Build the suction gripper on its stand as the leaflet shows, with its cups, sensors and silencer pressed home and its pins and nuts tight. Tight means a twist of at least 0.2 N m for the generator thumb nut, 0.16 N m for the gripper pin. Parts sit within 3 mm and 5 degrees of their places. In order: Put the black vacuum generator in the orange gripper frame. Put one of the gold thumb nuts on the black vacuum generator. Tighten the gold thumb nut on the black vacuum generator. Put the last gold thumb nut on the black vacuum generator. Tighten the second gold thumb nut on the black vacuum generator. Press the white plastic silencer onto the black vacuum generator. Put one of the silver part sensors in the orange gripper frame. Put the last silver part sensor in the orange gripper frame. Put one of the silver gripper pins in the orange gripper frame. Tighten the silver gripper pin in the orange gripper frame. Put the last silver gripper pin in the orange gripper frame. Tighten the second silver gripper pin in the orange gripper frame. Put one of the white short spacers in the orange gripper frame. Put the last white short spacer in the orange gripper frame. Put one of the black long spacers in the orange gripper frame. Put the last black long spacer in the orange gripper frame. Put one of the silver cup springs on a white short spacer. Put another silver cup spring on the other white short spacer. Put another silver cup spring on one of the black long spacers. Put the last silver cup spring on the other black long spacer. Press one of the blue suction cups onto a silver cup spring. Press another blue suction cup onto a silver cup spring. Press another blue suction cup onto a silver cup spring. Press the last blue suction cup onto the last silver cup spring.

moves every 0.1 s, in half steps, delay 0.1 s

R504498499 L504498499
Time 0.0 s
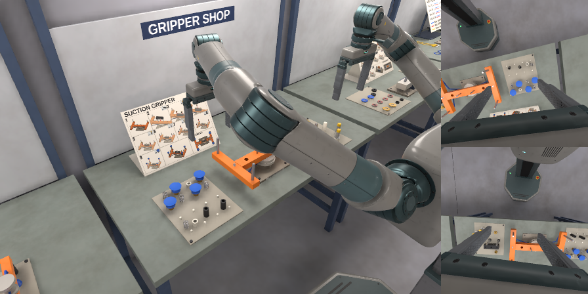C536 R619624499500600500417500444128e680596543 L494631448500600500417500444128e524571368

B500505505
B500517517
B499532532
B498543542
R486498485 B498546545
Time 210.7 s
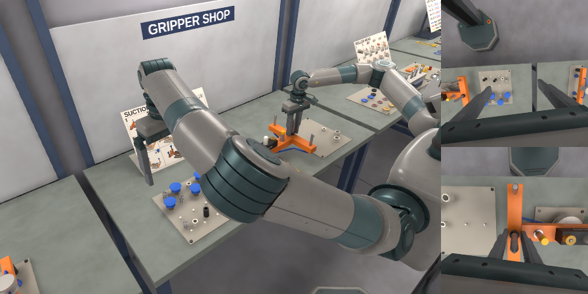C536 R585696542500600500421500439035e670624545 L469631401500600500428500431128e513571327

R502498498500372500500e492510501
R502498500500412500500
R502498500500456500500
hold
R502498498500498500465
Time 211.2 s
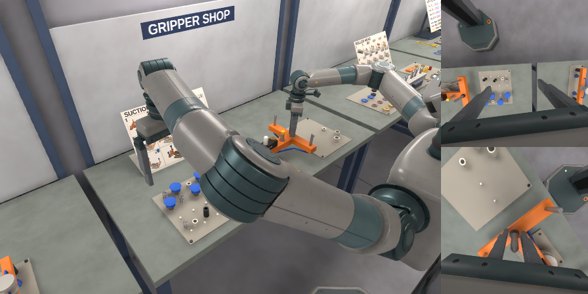C536 R585696543500600500489500401035e670625545 L469631401500600500428500431128e512571327

hold
hold
hold
R502498498502508500500
R502498498502546500500
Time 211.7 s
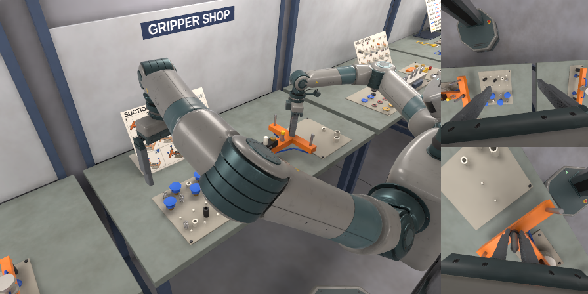C536 R585696543500600500489500401025e670625545 L469631401500600500428500431128e512571327

R502498498500590500500
R502498498500620500500e492492499
R502498498500632500500e494488497
R502498498500634500500
R502500498500634500500
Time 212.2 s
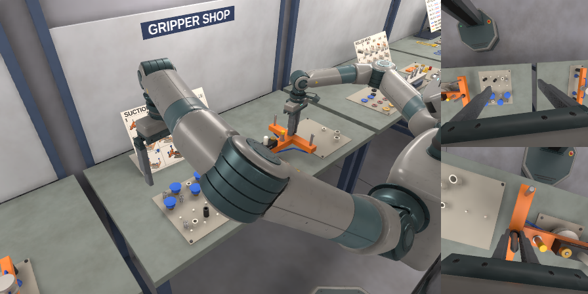C536 R585696543500600500424500435025e670624545 L469631401500600500428500431128e513571327

R502500498500634500500
R502500500500636500500
R502500500500636500500e494490499
R502500500500636500500
R502500498500634500500
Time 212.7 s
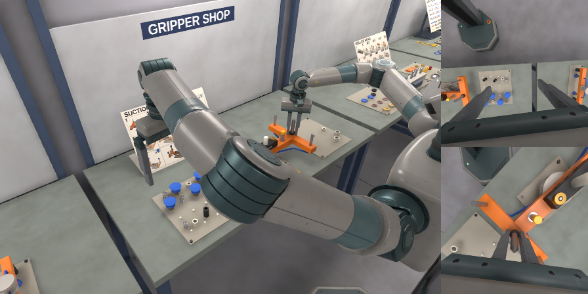C536 R585697543500600500409500542025e670622544 L469631401500600500428500431128e513571327

R502500498500634500500
R502500498500634500500e494490497
R502500498500636500500
R502500498500636500500
R504500499500636500500
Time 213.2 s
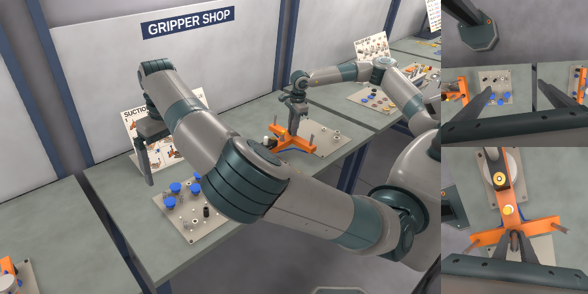C536 R585697543500600500491500600025e670620544 L469631401500600500428500431128e513572327

R502500498500634500500e494490499
R503500496500634500500e492488499
R502500498500634500500e492486497
R502500498500636500500e492488497
R502500498500636500500
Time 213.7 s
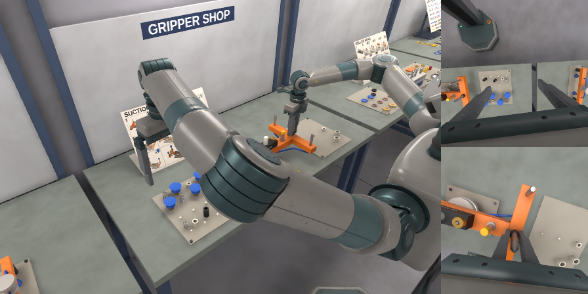C536 R585697543500600500581500558025e670617544 L469631401500600500428500431128e513571327

R503498496500636500500
R503498496500634500500
R503498496500634500500e492486497
R503498496500634500500e491484496
R502498498500636500500e491484496
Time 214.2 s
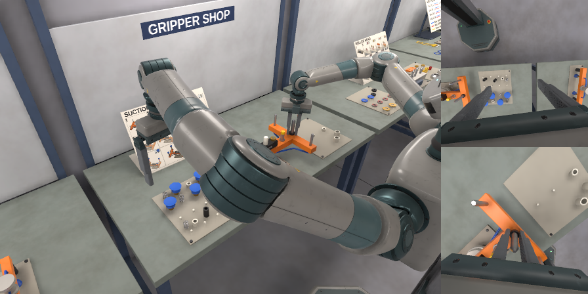C536 R585697543500600501595500469025e669615543 L469631401500600500428500431128e513571327

R502498498500636500500e491488496
R502498498500628500500e491488496
R502498498500588500500e492492497
R502498498500544500500
hold
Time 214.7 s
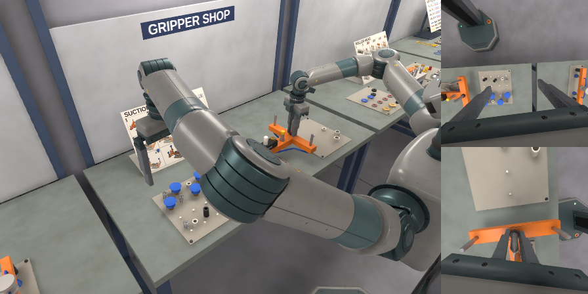C536 R585697543500600500536500407025e668612542 L469631401500600500428500431128e513571327

hold
hold
R502498498500454500515
R502498498500408500510
R502498498500376500500
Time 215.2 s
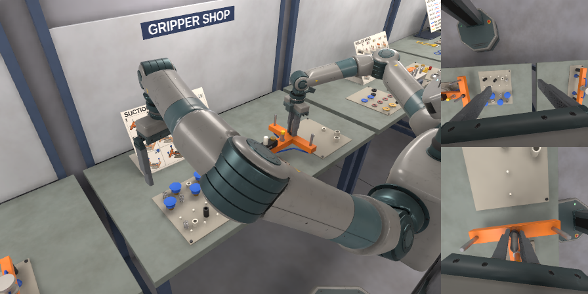C536 R585697543500600500555500416035e669612543 L469631401500600500428500431128e513571327

R502500498500368500500e499516504
R502500498500364500500e498514502
R502498498500364500500e498514502
R502498498500364500500e499516504
R502498500500366500500e497514504
